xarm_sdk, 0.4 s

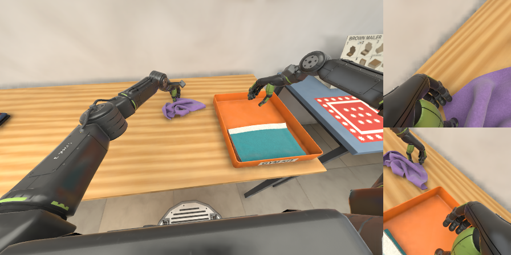R 535 -346 135, -16 20 -97, 90 43 -6, 41, tips 15 19 124, 21 75 125, 4 75 125, -12 75 122, -27 78 109. L 716 27 26, 2 -9 -100, -94 32 -5, 30, tips 15 -24 124, 21 -69 125, 4 -70 125, -13 -70 121, -28 -72 109. Base. Head -5 52. Camera 99 -9 526, 61 -5 -79, -9 -100 0
right.set_servo_cartesian([535.4, -346.3, 134.7, -176.6, -14.0, 114.7])
right.set_gripper_position(364)
right.move_thumb(14.7, 18.8, 124.1)
right.move_index(21.3, 75.0, 125.4)
right.move_middle(3.9, 74.8, 125.2)
right.move_ring(-12.5, 75.4, 121.6)
right.move_little(-27.1, 77.6, 109.4)
left.set_servo_cartesian([715.6, 26.7, 26.0, -177.2, -4.3, -109.2])
left.set_gripper_position(265)
left.move_thumb(15.1, -24.5, 124.1)
left.move_index(21.1, -69.0, 125.2)
left.move_middle(3.8, -69.9, 125.1)
left.move_ring(-12.6, -70.1, 121.3)
left.move_little(-27.6, -72.3, 109.1)
base.move(0.0, 0.0, 0.0)
head.move(-5.1, 51.9)

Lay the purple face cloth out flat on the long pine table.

right.set_servo_cartesian([534.9, -346.4, 134.8, -176.6, -14.0, 114.7])
right.set_gripper_position(366)
right.move_thumb(14.8, 18.6, 124.1)
right.move_index(21.3, 74.7, 125.4)
right.move_ring(-12.4, 75.3, 121.6)
right.move_little(-27.0, 77.6, 109.4)
left.set_servo_cartesian([718.2, 25.5, 12.7, -177.2, -4.3, -109.1])
left.set_gripper_position(264)
left.move_thumb(15.2, -24.6, 124.1)
left.move_middle(4.2, -69.3, 124.6)
left.move_ring(-12.6, -70.7, 121.3)
left.move_little(-27.6, -72.6, 109.0)
